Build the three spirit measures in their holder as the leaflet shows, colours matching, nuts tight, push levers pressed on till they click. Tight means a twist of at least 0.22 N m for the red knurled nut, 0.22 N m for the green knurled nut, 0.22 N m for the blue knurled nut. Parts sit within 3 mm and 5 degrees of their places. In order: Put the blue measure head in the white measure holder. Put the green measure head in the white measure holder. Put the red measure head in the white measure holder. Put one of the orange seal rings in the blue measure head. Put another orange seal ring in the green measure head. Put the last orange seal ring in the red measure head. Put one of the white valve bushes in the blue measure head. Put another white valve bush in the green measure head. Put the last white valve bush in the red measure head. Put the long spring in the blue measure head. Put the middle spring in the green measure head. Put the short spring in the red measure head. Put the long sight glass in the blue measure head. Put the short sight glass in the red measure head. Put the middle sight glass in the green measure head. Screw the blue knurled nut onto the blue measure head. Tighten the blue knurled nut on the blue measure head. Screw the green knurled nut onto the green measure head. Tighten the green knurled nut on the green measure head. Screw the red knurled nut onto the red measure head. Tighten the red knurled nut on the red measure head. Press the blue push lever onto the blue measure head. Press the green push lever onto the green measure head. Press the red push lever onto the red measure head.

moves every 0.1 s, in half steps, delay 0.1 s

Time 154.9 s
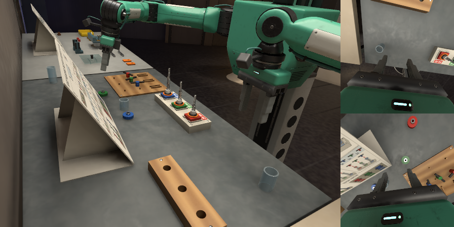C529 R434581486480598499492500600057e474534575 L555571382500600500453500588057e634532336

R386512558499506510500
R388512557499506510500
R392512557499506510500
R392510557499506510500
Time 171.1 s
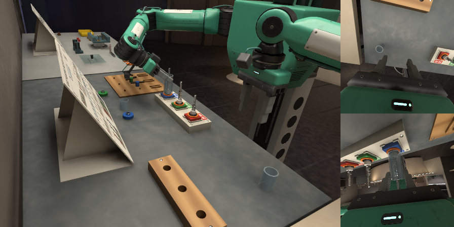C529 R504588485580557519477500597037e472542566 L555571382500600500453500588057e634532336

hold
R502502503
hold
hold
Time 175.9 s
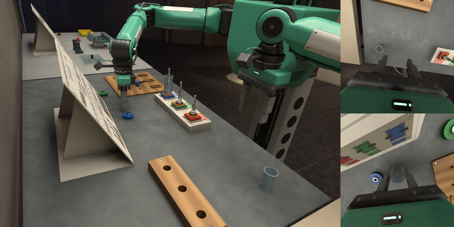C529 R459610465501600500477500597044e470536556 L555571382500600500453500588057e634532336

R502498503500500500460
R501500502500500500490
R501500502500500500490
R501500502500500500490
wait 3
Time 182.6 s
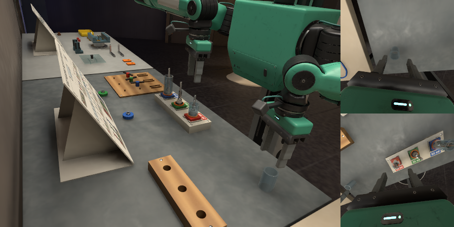C529 R521568443500600500477500597061e476510525 L569593368499600500477499597057e658537340

R389500540e486518574 L502502499
R385510545e489522572
R384510548e492520570 L501498502500502500500
R381512550e495522566
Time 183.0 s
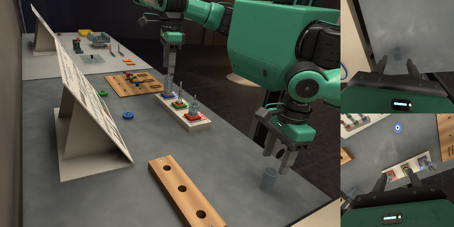C529 R498567451500600500477500597061e473513541 L570595366499600500477500597057e660537341

R381510550e497522558
R380508548e499518549
R377506547e500516539
R389506545e500514528
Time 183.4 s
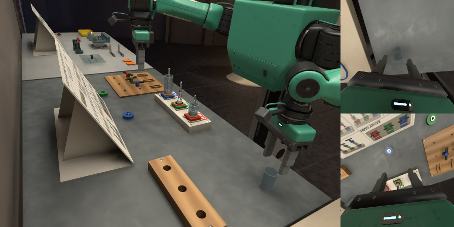C529 R472569461500600500477500597061e472517554 L570595366499600500478500597057e660537341

R403504541e501510521
R432502531
R460500519
R482500508
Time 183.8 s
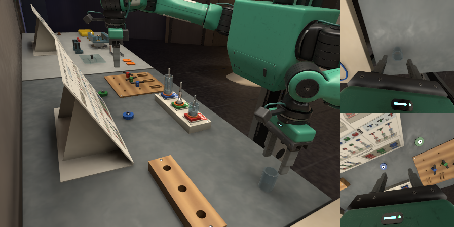C529 R451571469501600500477500597061e472519559 L570595366500600500478500597057e660537341

hold
R501498502
hold
hold
hold
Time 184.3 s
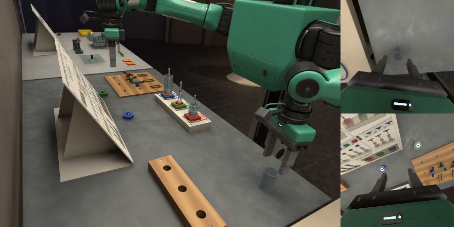C529 R449571469500600500477500597061e472519560 L570595366500600500478500597057e660537341

hold
L500498504
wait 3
L500512504
L500528504499498498500
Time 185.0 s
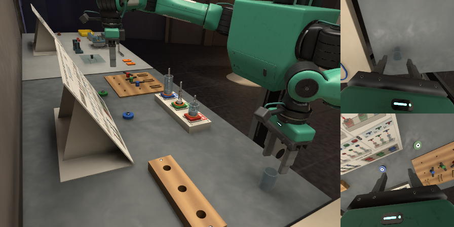C529 R449571469500600500477500597061e472519560 L570595367500600500478500597057e660537341

L500538504
L500540504
L502538503
L501528502
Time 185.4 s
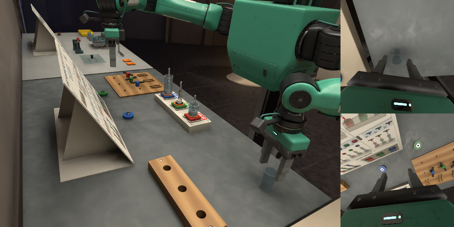C529 R449571469500600500477500597061e472519560 L570603367501600500477500597057e658539341

L501514502
hold
hold
L501498502500500500487
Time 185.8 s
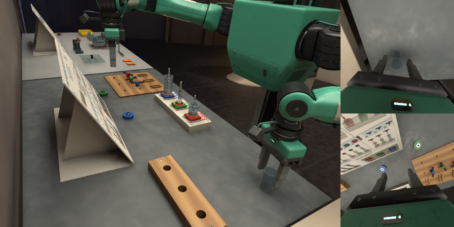C529 R449571469500600500477500597061e472519560 L570607367500600500477500597057e658539340

hold
hold
hold
L501498502498500501460
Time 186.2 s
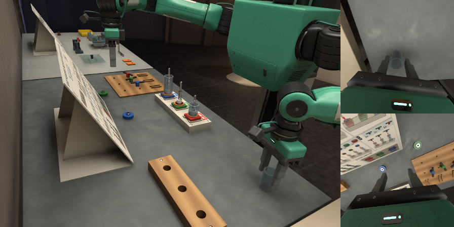C529 R449571469500600500477500597061e472519560 L570607367500600500477500597044e658539340

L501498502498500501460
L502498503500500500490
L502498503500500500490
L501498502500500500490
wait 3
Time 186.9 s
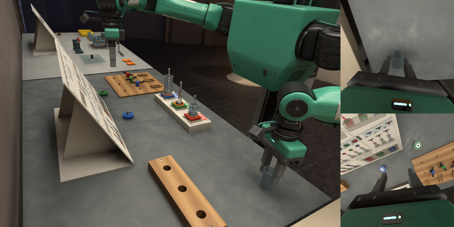C529 R449571469500600500477500597061e472519560 L570607367500600500477500597036e658539341

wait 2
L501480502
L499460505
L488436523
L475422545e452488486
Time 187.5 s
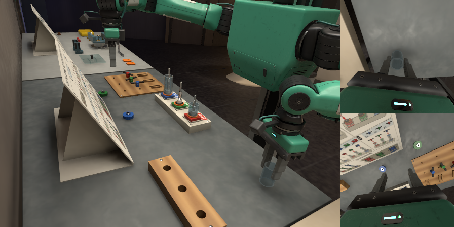C529 R449571469500600500477500597061e472519560 L570602368500600500476500597036e659539341

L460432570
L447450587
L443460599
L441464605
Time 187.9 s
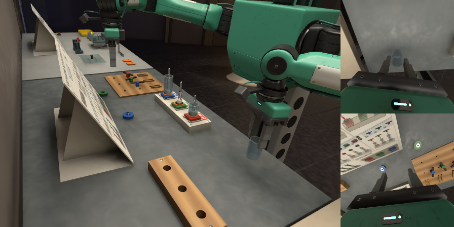C529 R449571469500600500477500597061e472520560 L560589383500600499477501597036e644537337

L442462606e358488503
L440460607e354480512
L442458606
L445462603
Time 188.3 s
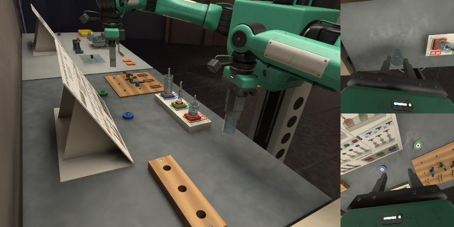C529 R449571469500600500477500597061e472519560 L547581405500600499477501597036e614535337

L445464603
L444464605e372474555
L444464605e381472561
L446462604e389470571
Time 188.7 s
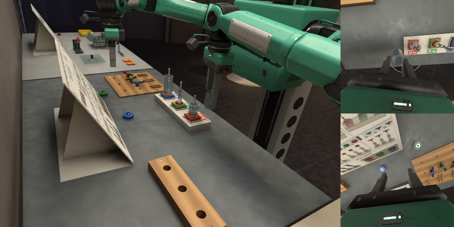C529 R449571470500600500477500597061e472519560 L535573427501600499477501597036e585530347

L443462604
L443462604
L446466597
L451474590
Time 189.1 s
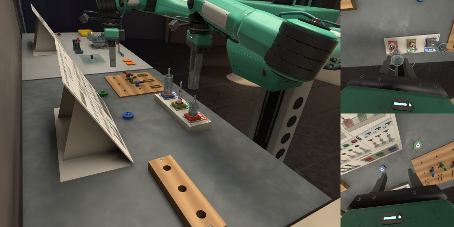C529 R449571470500600500477500597061e472519560 L522565449501600499477501597036e562524364

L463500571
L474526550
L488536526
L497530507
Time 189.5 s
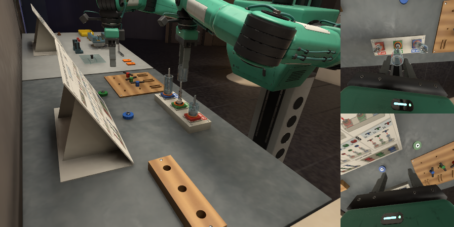C529 R449571470500600500477500597061e472519560 L514567463501600499477501597036e549522377

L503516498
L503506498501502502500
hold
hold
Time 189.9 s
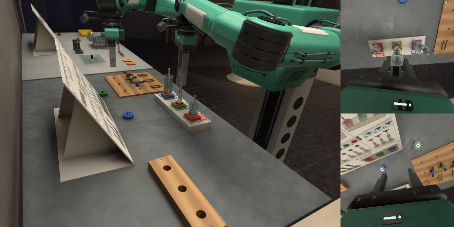C529 R449571470500600500477500597061e472519560 L514571463500600500477500597036e549525378

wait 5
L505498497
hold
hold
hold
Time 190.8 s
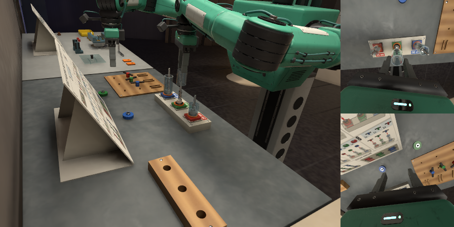C529 R449571470500600500477500597061e472519560 L514570463500600500477500597036e549525378

L502512499
L501528497
L501548497
L499560498e499532498
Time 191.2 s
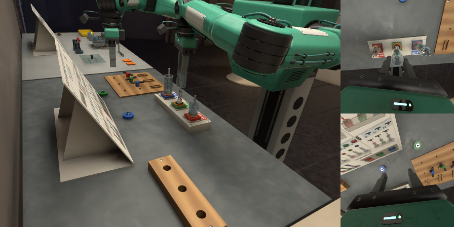C529 R449571470500600500477500597061e472519560 L514574463500600500478500597036e549527377

L503568501e501534495
L503566501
L504550500
L504530500
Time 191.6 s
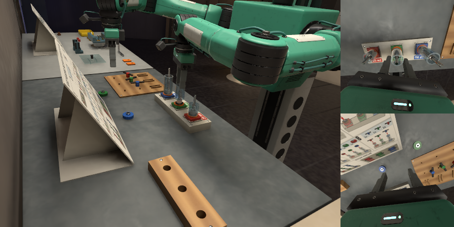C529 R449571470500600500477500597061e472520560 L514587463500600500478500597036e549534377

L504516500
L503516501
L501518502
L501518502
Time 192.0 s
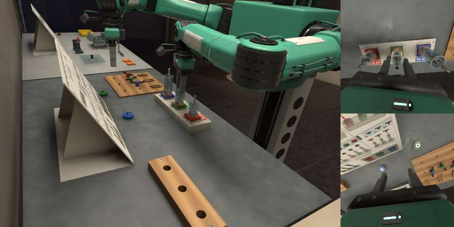C529 R449571470500600500477500597061e472520560 L514591463499600500477500597037e549536377

L503516501
L502518499
L502518499
L502518499
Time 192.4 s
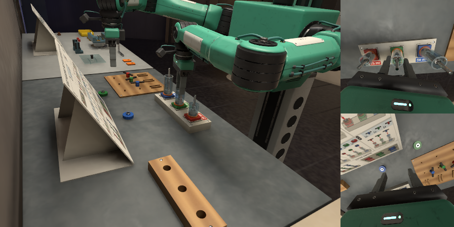C529 R449571470500600500477500597061e472520560 L514592463499600500478500597037e549536377

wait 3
L502506499
L502498499
L502496499
hold
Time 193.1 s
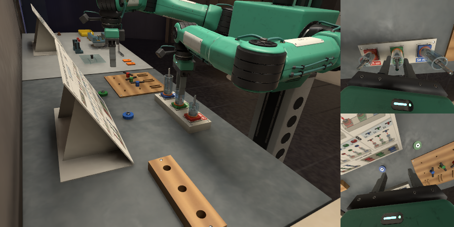C529 R449571470500600500477500597061e472520560 L514592463500600500478500597036e549536377

hold
L503496501
hold
hold
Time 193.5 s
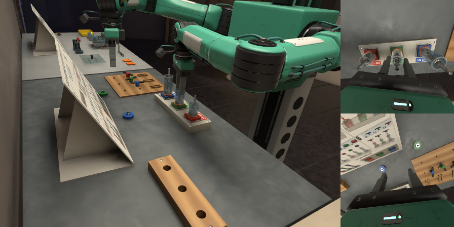C529 R449571470500600500477500597061e472520560 L514592463500600500478500597036e549536377

hold
L502502499
L502506499
L502508499
hold
L502498499
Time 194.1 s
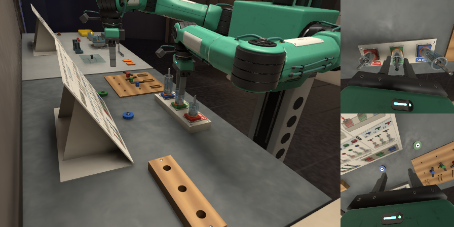C529 R449571470500600500477500597061e472520560 L514592463500600500478500597036e549536377

hold
hold
hold
hold
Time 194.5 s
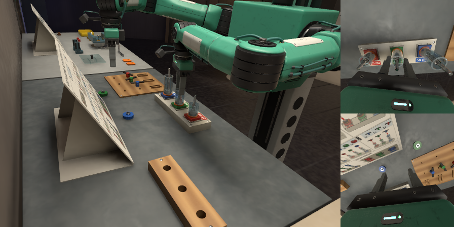C529 R449571470500600500477500597061e472520560 L514592463500600500478500597036e549536377

hold
L503494501
L503490501
hold
hold
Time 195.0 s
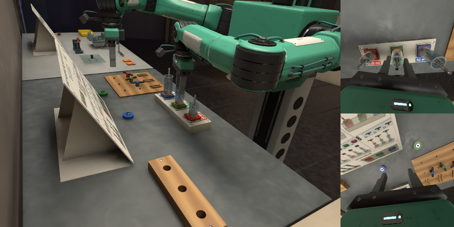C529 R449571470500600500477500597061e472520560 L514591463500600500477500597036e549536377

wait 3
L503500498
L503502498
L503504498
L502504499
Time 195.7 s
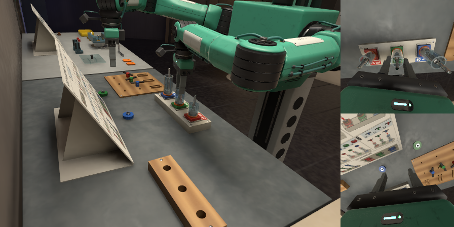C529 R449571470500600500477500597061e472520560 L514591463500600500478500597036e549536377

hold
hold
hold
L502498499500500500514
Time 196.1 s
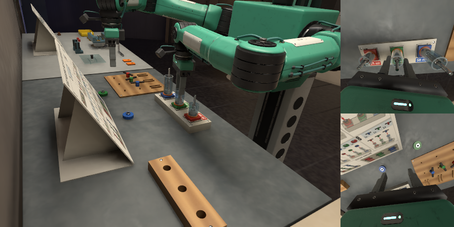C529 R449571470500600500477500597061e472520560 L514592463500600500478500597036e549536377

L502498499500500500513
hold
hold
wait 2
L503478501
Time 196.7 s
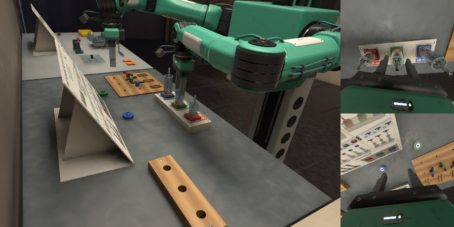C529 R449571470500600500477500597061e472520560 L513592462500600500478500597049e549536377

L504452500
L503420498
L501400490
L496402470
